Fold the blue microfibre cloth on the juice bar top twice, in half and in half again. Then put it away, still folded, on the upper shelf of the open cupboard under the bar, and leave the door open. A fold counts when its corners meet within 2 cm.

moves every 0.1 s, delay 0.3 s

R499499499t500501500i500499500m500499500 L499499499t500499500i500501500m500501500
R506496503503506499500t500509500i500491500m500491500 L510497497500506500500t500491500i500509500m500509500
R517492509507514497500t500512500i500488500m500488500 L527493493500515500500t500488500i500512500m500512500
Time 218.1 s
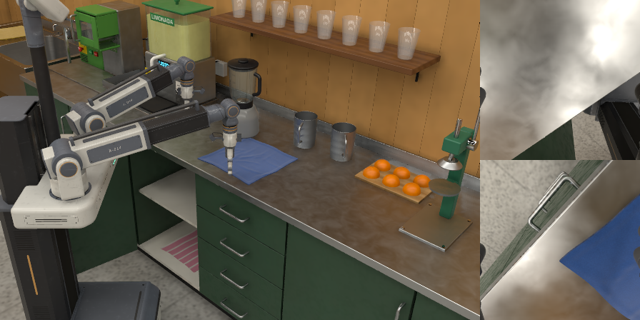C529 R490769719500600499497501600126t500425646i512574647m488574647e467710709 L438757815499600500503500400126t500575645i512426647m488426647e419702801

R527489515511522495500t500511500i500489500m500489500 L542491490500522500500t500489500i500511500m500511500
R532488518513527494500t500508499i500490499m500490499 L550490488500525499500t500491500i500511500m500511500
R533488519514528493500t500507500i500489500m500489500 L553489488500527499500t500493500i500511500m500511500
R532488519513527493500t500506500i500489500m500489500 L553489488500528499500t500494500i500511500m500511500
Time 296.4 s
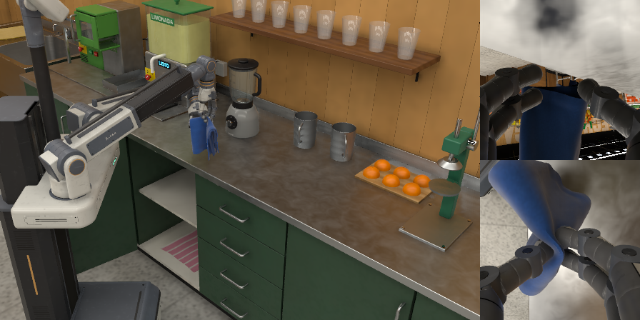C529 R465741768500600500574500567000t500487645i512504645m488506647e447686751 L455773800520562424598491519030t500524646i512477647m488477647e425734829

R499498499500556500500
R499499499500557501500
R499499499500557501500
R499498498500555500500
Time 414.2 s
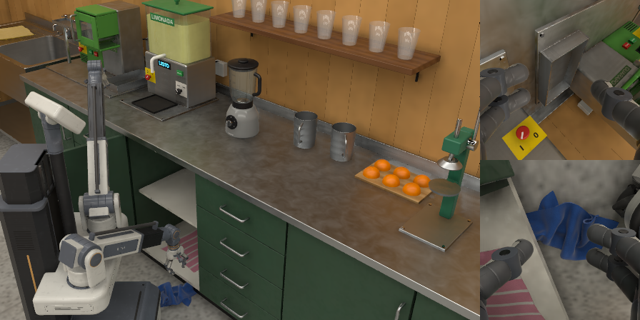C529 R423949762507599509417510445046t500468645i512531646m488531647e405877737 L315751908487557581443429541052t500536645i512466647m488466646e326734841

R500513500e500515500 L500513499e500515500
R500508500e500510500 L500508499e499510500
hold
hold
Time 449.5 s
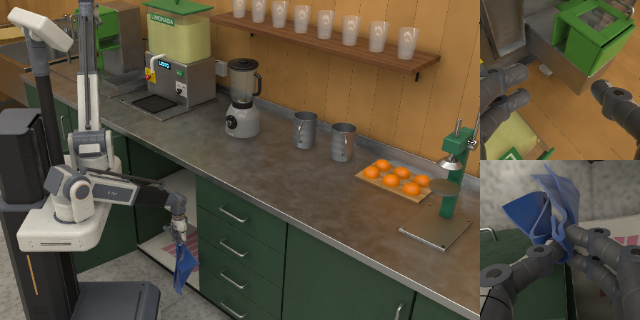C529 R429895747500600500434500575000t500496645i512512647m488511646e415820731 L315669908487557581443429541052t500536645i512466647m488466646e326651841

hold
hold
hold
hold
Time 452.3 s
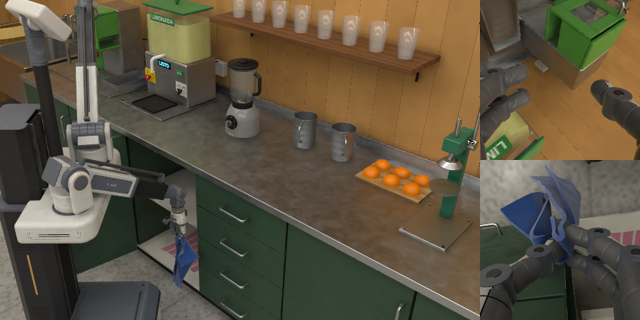C529 R429881747500600500434500575000t500496645i512512647m488511646e415806731 L315655909487557581443429541052t500536645i512466647m488466646e326638842

R500476499e500477499 L500476498e500477500
R500480500e500480500 L500479498e500480500
R500487500e500488500 L500487499e500488500
hold
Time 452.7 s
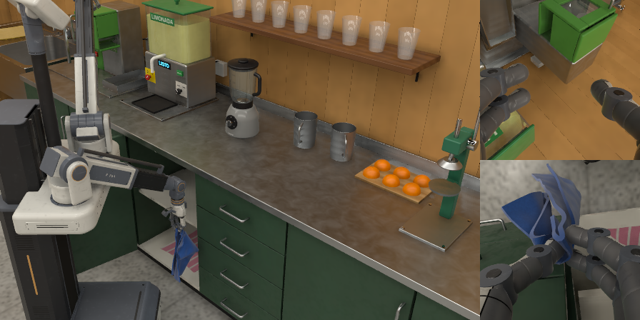C529 R429871747500600500434500575000t500496645i512512647m488511646e415796731 L315645908487557581443429541052t500536645i512466647m488466646e326628841

hold
hold
hold
hold
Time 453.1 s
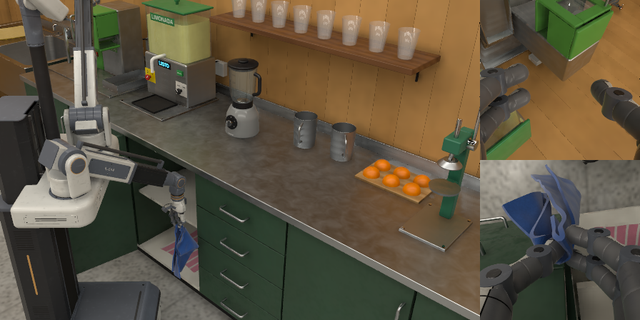C529 R429868747500600500434500575000t500496645i512512647m488511646e415793731 L316642909487557581443429541052t500536645i512466647m488466646e326625841

hold
R499491497 L504499495500500497500t500495500i500505500m500504501
R497482495501501500500 L509501492500499494500
R495470493501502500500 L516504487501499489500t500495500i500505500m500504500
R494460492500503500500 L523507483501498484500t500495500i500506500m500505500
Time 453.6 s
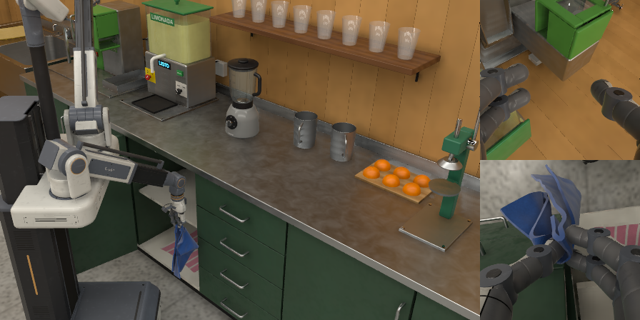C529 R429867747500600500434500575000t500496645i512512647m488511646e415792731 L316642908488557581442430541051t500535645i512466647m488467646e326625841

R493450490500503500500 L529509479500498480500t500498500i500502500m500502500
R494445490500503500500 L534510477499498478500t500491498i500507498m500508499
R495444492500504500500 L537511474499498476500t500497499i500503499m500502499
R497445494500504500500 L539513473498499476500t500490497i500508498m500508498
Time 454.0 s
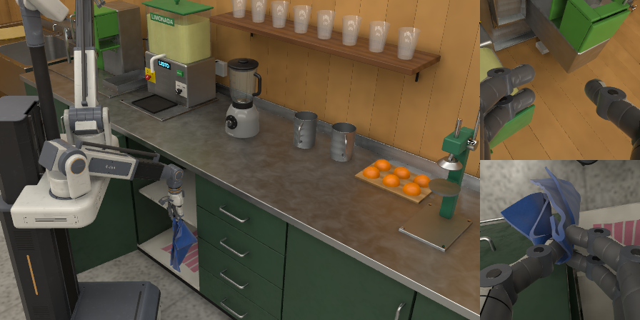C529 R427851744500600501436500577000t500496645i512512647m488511646e412778727 L326646902498558581427444538039t500529645i512472647m488472647e329628835

R499446495500505500500 L540514474497500477500t500502501i500499501m500499501
R501447496500507500500 L539513474496500478500m500499501
R502445498500509500500 L539513474494502479500
R502443498500511500500 L540514474493504480500
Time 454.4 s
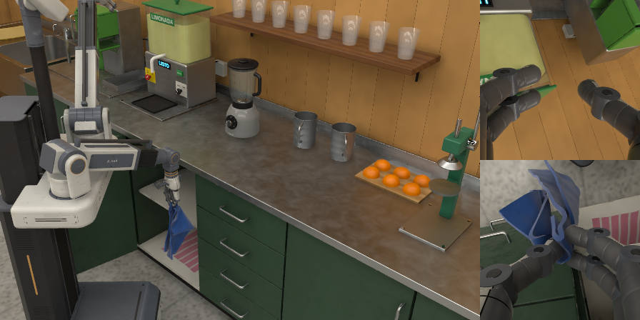C529 R425831741500600501440499580000t500496645i512512647m488511646e409763723 L340651893514558580413469537028t500522644i512477645m488477645e333633828

R503440497501512499500 L543515474492506480500
R503439497501514499500 L546517473491508479500
R503437497502516499500 L547518472489510479500
R503436497502517499500 L549519472487511479500
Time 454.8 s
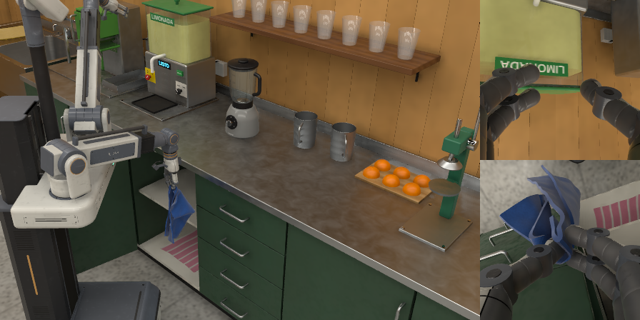C529 R427804740501600502454499589000t500496645i512512647m488511646e408739721 L361659881536557574409504542034t500526645i512475647m488475647e339642819

R504436496502518499500 L550519471485511479500
R504436496502520500500 L550520470483511480500
R505436496503521500500 L549520469482511482500
R505436496503521499500 L547520469481510483500
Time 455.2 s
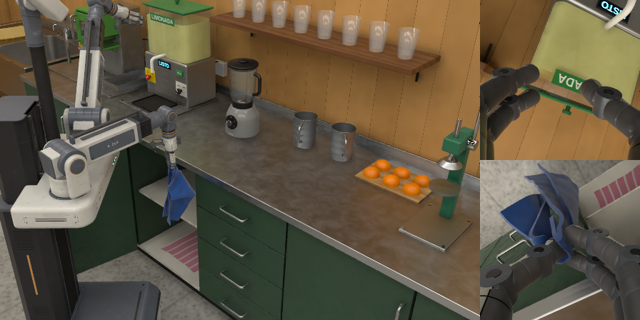C529 R428780739504600504474497596000t500496645i512511647m488511646e408723719 L379666870560554559420534549034t500526645i512475647m488475647e342649817

R505437496503521499500 L544520468479508486500
R506439496504521499500 L541520467477506488500
R507441496504521499500 L539520465474505490500
R507443495504521499500 L538521463470505491500
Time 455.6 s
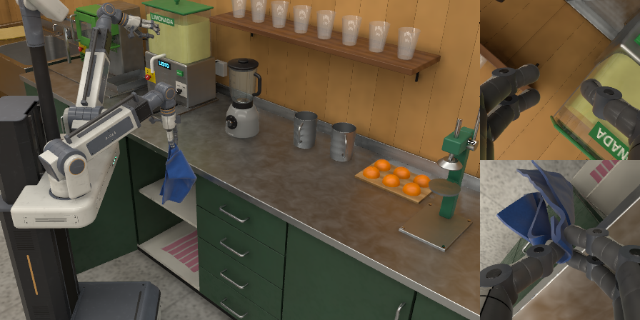C529 R430750738507600507508493599000t500496645i512511646m488511646e408697716 L403676855581549533441569543034t500526645i512475647m488475647e351662816

R507446495504520499500 L538522460464505492500
R508450496505520499500 L538524457458506493500
R512452497506521499500 L538526455452507496500
R517453498507521498500 L538527453448508500500
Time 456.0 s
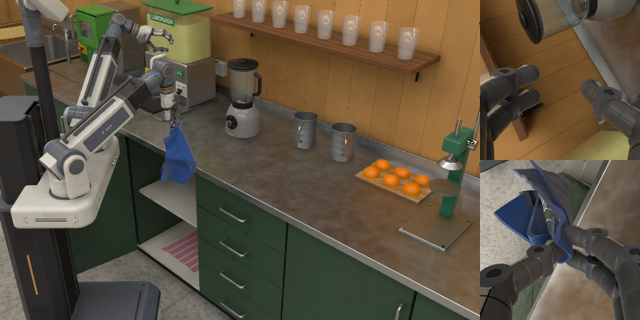C529 R432729736511599510533487593000t500497645i512511646m488512646e409682715 L417684841588546510453587517034t500526645i512475647m488475647e358669815

R524453500508522497500 L537526453447510505500
R530454502509523497500 L535525455448511509500
R536458503509523497500 L533524458452511512500
R538462505510522496500 L530522460457511515500
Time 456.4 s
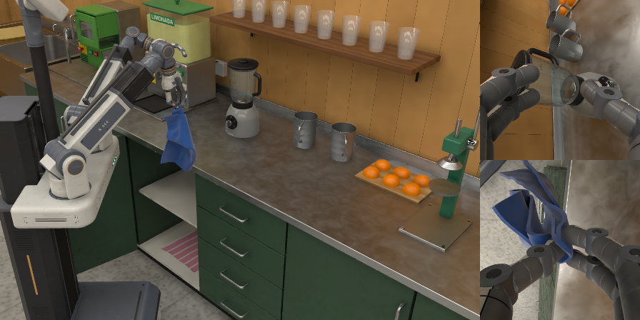C529 R440706736518597516562476574000t500497645i512511646m488512646e413661712 L436697818588535466453575453034t500526645i512475647m488475647e373686818

R538467506510520496500 L525518466464511516500
R538473506510517495500 L520514472471509514500
R539480506509514495500 L514510479480506511500
R541484507508512495500 L508506486488504508500
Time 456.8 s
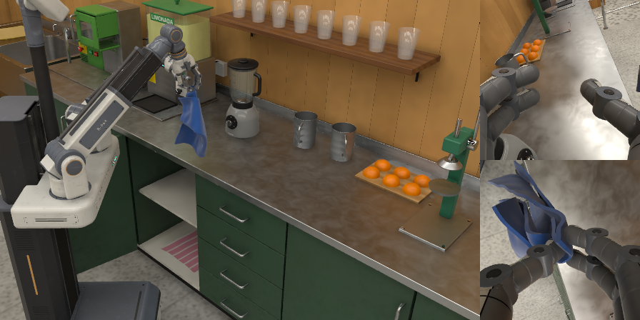C529 R454692738528594521579465550000t500497645i512511646m488512646e420651712 L447705803576521438435529430034t500526645i512475647m488475647e386698820

R543486509508510494500 L503502493495502504500
R545488510509509493500
R543490509508509494500
R539491508507508495500
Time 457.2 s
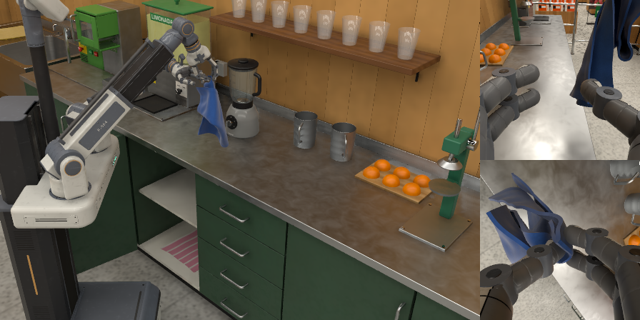C529 R475683742539588527585454526000t500497645i512511646m488512646e434644714 L452709795568514428427500432034t500526645i512475647m488475647e397706819

R529493506505505496500
R518495504504503497500
R508497502 L499499499
R502498500
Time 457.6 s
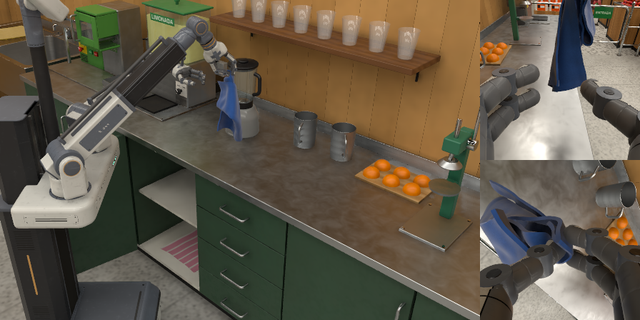C529 R492679746548582530584446513000t500497645i512511646m488512646e444643716 L452709795568514428427500432034t500526645i512475647m488475647e397706819

R499499499500500499500
hold
hold
hold
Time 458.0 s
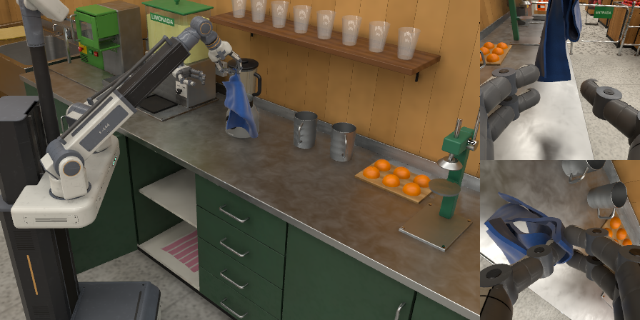C529 R494679747550581531583445510000t500497645i512511646m488512646e446644716 L452709795568514428427500432034t500526645i512475647m488475647e397706819

R498498498 L499498499
hold
R498498498
hold
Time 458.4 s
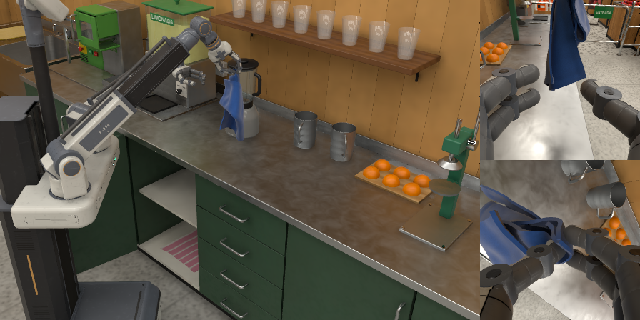C529 R494679747550581531583445511000t500497645i512511646m488512646e445644717 L452709795568514428427500432034t500526645i512475647m488475647e397706819

hold
hold
hold
hold
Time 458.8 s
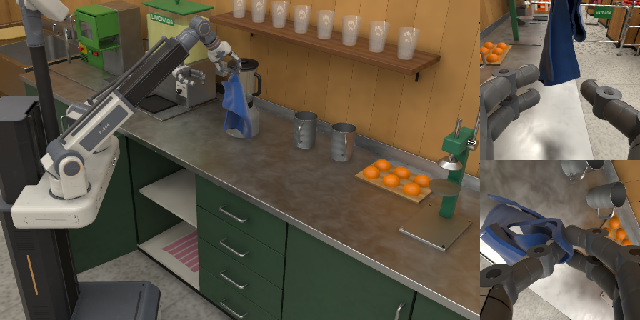C529 R494679747550581531583445511000t500497645i512511646m488512646e445644716 L452709795568514428427500432034t500526645i512475647m488475647e397706819

hold
hold
hold
hold
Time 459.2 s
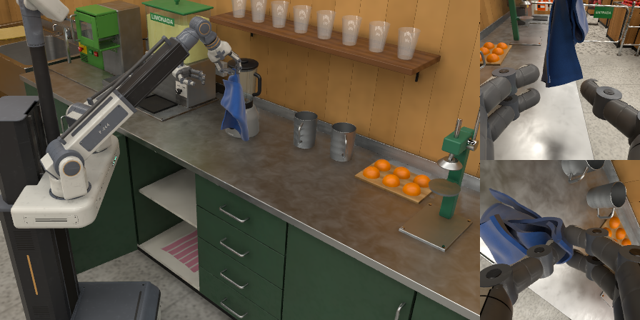C529 R494679747550581531583445511000t500497645i512511646m488512646e445644716 L452709795568514428427500432034t500526645i512475647m488475647e397706819

hold
hold
hold
hold
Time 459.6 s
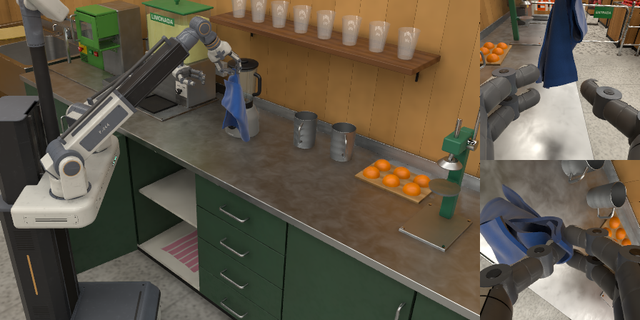C529 R494679747550581531583445511000t500497645i512511646m488512646e445644716 L452709795568514428427500432034t500526645i512475647m488475647e397706819

hold
hold
hold
hold
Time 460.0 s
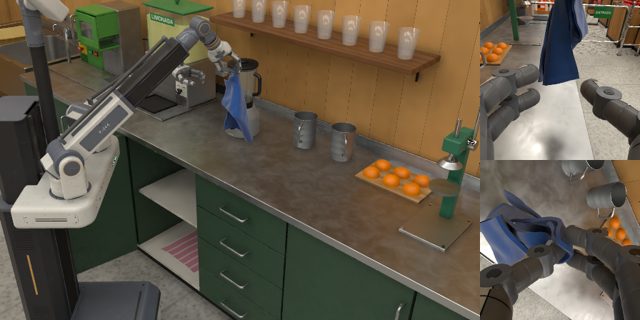C529 R494679747550581531583445511000t500497645i512511647m488512646e445644716 L452709795568514428427500432034t500526645i512475647m488475647e397706819

hold
hold
hold
hold
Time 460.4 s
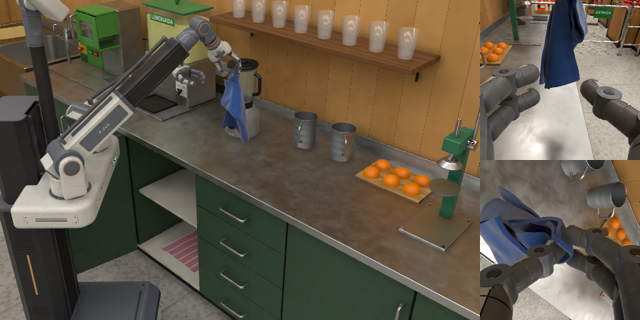C529 R494679747550581531583445511000t500497645i512511647m488512646e445644716 L452709795568514428427500432034t500526645i512475647m488475647e397706819

hold
hold
hold
hold
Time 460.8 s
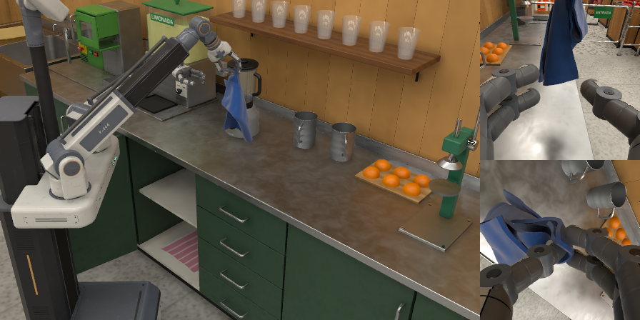C529 R494679747550581531583445511000t500497645i512511647m488512646e445644716 L452709795568514428427500432034t500526645i512475647m488475647e397706819

hold
hold
hold
hold
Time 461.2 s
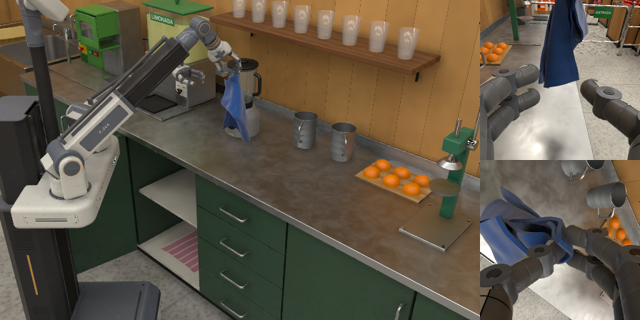C529 R494679747550581531583445511000t500497645i512511647m488512646e445644716 L452709795568514428427500432034t500526645i512475647m488475647e397706819

hold
hold
hold
hold
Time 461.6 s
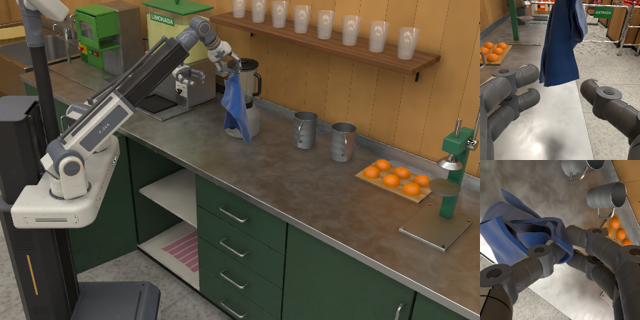C529 R494679747550581531583445511000t500497645i512511647m488512646e445644716 L452709795568514428427500432034t500526645i512475647m488475647e397706819

hold
hold
hold
hold
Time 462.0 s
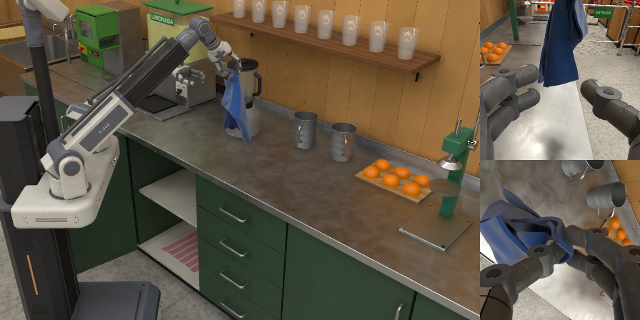C529 R494679747550581531583445511000t500497645i512511647m488512646e445644716 L452709795568514428427500432034t500526645i512475647m488475647e397706819

hold
hold
hold
hold
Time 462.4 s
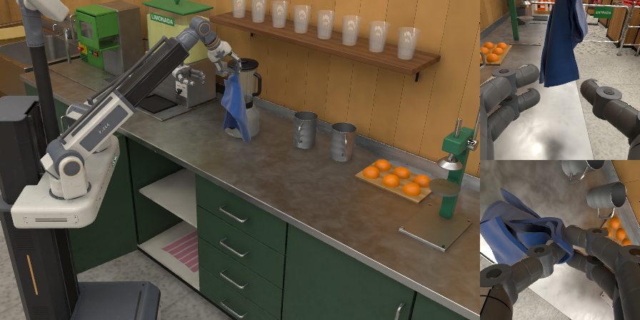C529 R494679747550581531583445511000t500497645i512511647m488512646e445644716 L452709795568514428427500432034t500526645i512475647m488475647e397706819

hold
hold
hold
hold
hold
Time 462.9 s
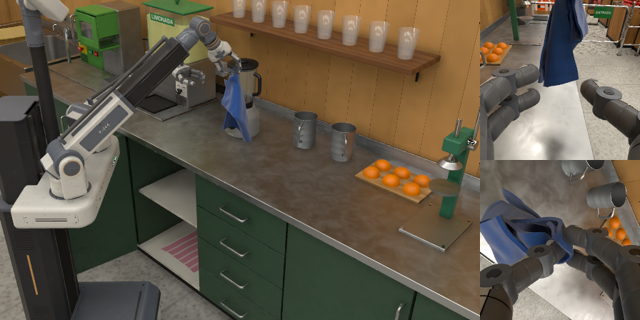C529 R494679747550581531583445511000t500497645i512511647m488512646e445644716 L452709795568514428427500432034t500526645i512475647m488475647e397706819

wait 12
R498499499502503501500 L500505497
R497500499504507503500 L502511495
R496501500507512506500 L503515494
R494501501509517508500m500483493 L504515495
R493501502512522510500 L504515495501500501500
R492502503514526512500 L503516494
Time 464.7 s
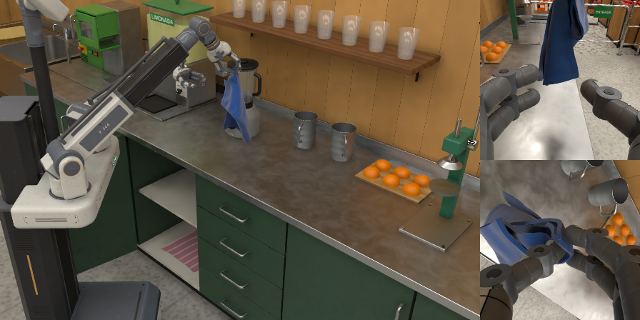C529 R493680747549581531586448499000t500497645i512511647m488512646e445644717 L453713793568514428427500432034t500526645i512475647m488475647e397709818

R491503503516529514500 L503516494
R490503503517531515500 L503516494
R489503503517534515500 L504515494
R489503503517535515500 L504515494501500501500
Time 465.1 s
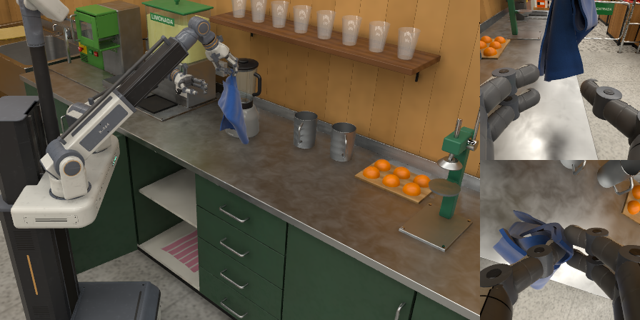C529 R490681748546584529585467459000t500497645i512511647m488512646e444644719 L455721791567515428427500432034t500526645i512475647m488475647e399715816

R490503503516535515500 L503515495
R490503503515534515500 L503516494
R490503503514532514500 L504516494
R491502502513529512500 L504515494
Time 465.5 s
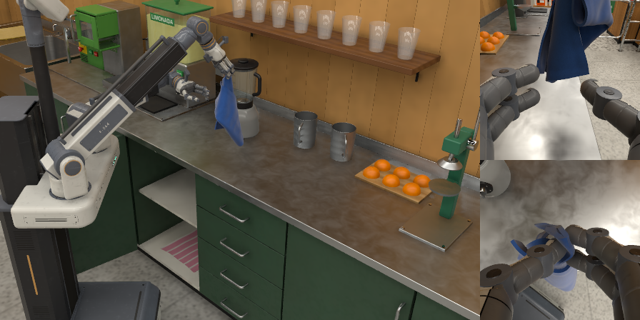C529 R486683750543586528562495422000t500497645i512511647m488512646e442644720 L457727790567516428427500432034t500526645i512475647m488475647e400719815

R493502502511526510500 L503514495501500501500
R494502501509522509500 L502512495
R495501501506515507500 L502509496
R496499500504509504500 L501506497
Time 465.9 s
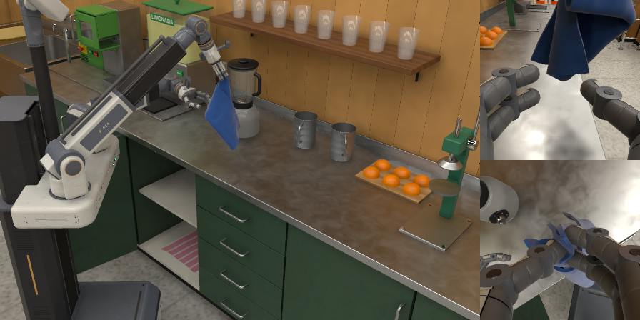C529 R482685751539588527515522404000t500497645i512511647m488512646e441645723 L459735787567516428427500432034t500526645i512475647m488475647e402725813

R498499500502505502500
L499500499
R499498499
hold
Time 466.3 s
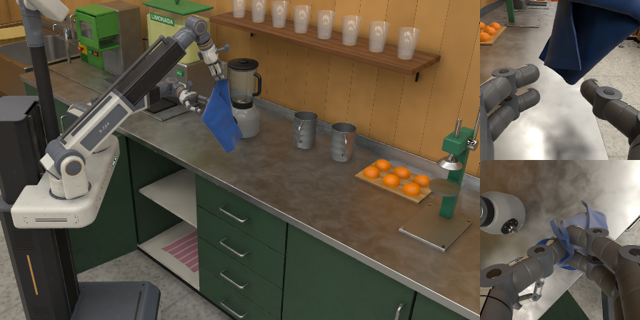C529 R481685752537589526498529404000t500497645i512511647m488512646e441645723 L460738786567517428427500432034t500526645i512475647m488475647e402727812

hold
hold
hold
hold
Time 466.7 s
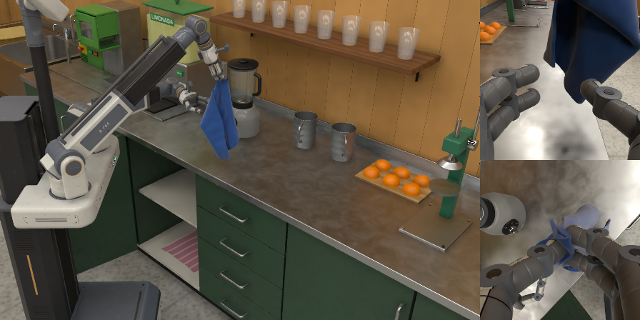C529 R481685752537589526497529404000t500497644i512511647m488512646e441645723 L460738786567517428427500432034t500526645i512475647m488475647e402728812

hold
hold
hold
hold
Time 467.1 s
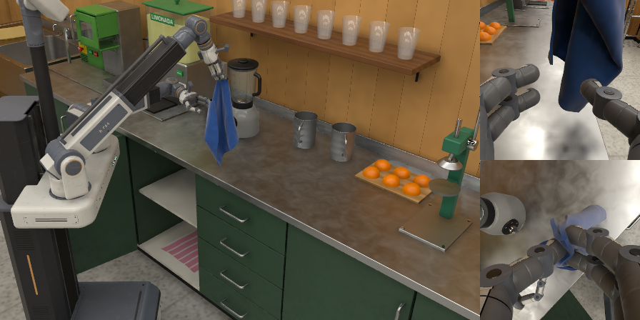C529 R481685752537589526497529404000t500497644i512511647m488512646e441645723 L460738786567517428427500432034t500526645i512475647m488475647e402728812

hold
hold
hold
hold
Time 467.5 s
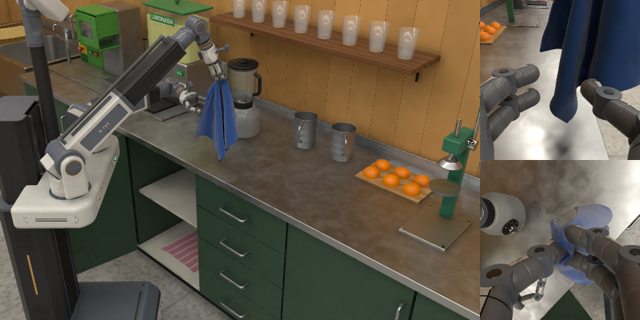C529 R481685752537589526497529404000t500497644i512512647m488512646e441645723 L460738786567517428427500432034t500526645i512475647m488475647e402728812

hold
hold
hold
hold
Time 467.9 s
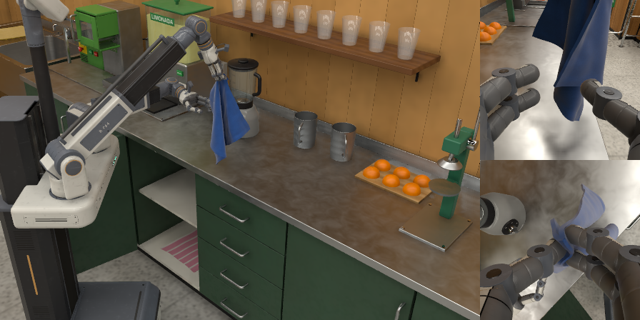C529 R481685752537589526497529404000t500497645i512512647m488512646e441645723 L460738786567517428427500432034t500526645i512475647m488475647e402728812

hold
hold
hold
hold
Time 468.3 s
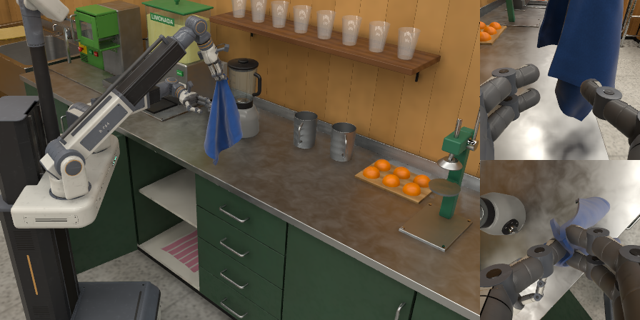C529 R481685752537589526497529404000t500497645i512512647m488512646e441645723 L460738786567517428427500432034t500526645i512475647m488475647e402728812

hold
hold
hold
hold
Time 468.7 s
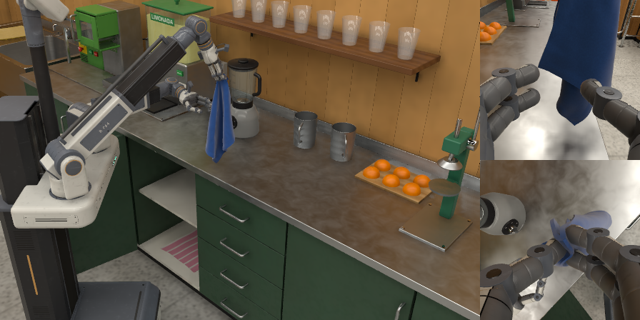C529 R481685752537589526497529404000t500497645i512512647m488512646e441645723 L460738786567517428427500432034t500526645i512475647m488475647e402728812

hold
hold
hold
hold
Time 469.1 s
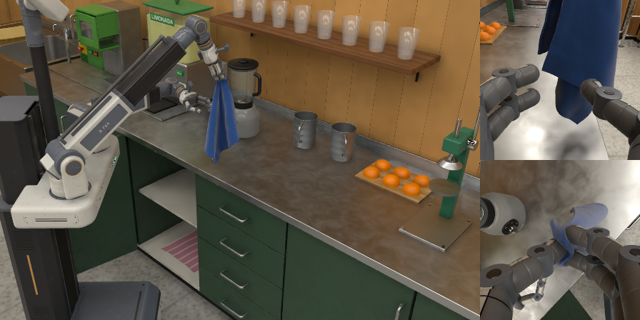C529 R481685752537589526497529404000t500497645i512512647m488512646e441645723 L460738786567517428427500432034t500526645i512475647m488475647e402728812

hold
hold
hold
hold
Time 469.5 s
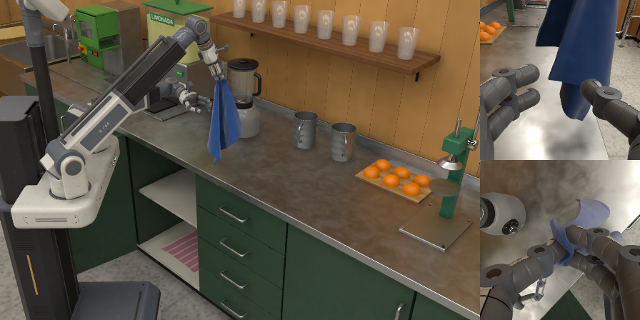C529 R481685752537589526497529404000t500497645i512512647m488512646e441645723 L460738786567517428427500432034t500526645i512475647m488475647e402728812

hold
hold
hold
hold
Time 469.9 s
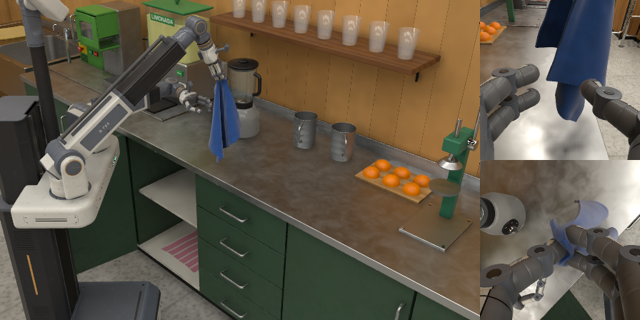C529 R481685752537589526497529404000t500497645i512512647m488512646e441645723 L460738786567517428427500432034t500526645i512475647m488475647e402728812

hold
hold
hold
hold
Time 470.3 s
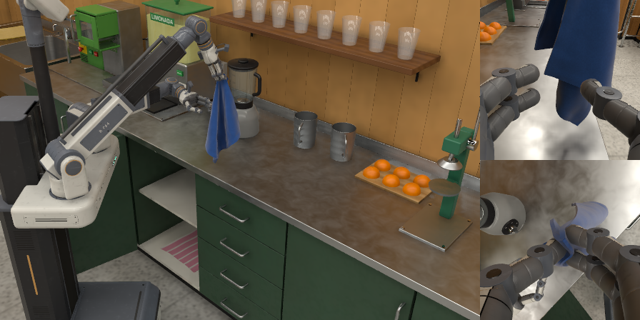C529 R481685752537589526497529404000t500497645i512512647m488512646e441645723 L460738786567517428427500432034t500526645i512475647m488475647e402728812

hold
hold
hold
hold
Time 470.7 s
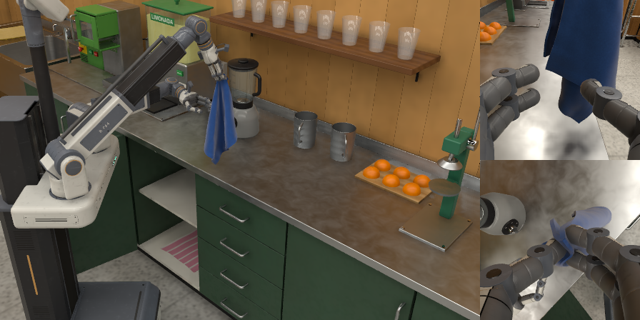C529 R481685752537589526497529404000t500497645i512512647m488512646e441645723 L460738786567517428427500432034t500526645i512475647m488475647e402728812

hold
hold
hold
hold
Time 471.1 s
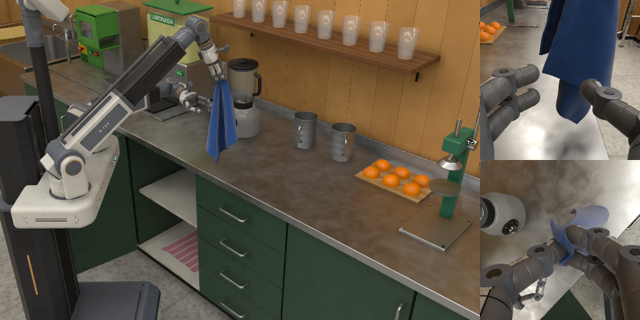C529 R481685752537589526497529404000t500497645i512512647m488512646e441645723 L460738786567517428427500432034t500526645i512475647m488475647e402728812

hold
hold
hold
hold
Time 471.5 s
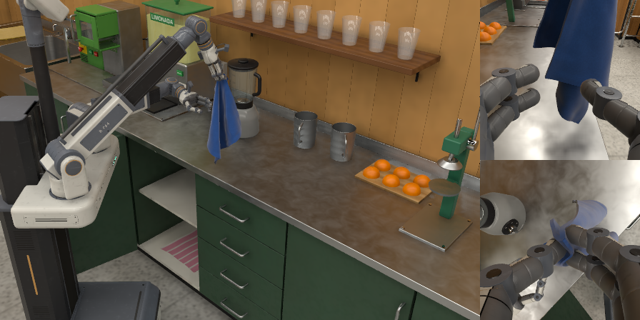C529 R481685752537589526497529404000t500497645i512512647m488512646e441645723 L460738786567517428427500432034t500526645i512475647m488475647e402728812

hold
hold
hold
hold
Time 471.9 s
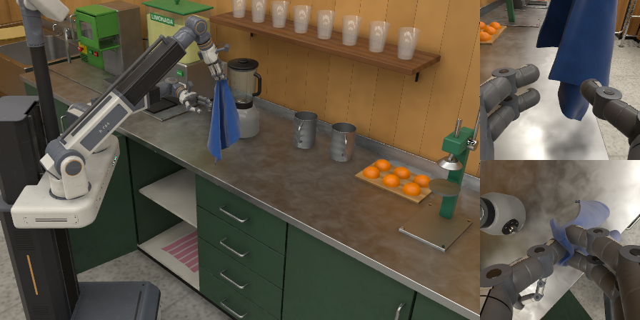C529 R481685752537589526497529404000t500497645i512512647m488512646e441645723 L460738786567517428427500432034t500526645i512475647m488475647e402728812

hold
hold
hold
hold
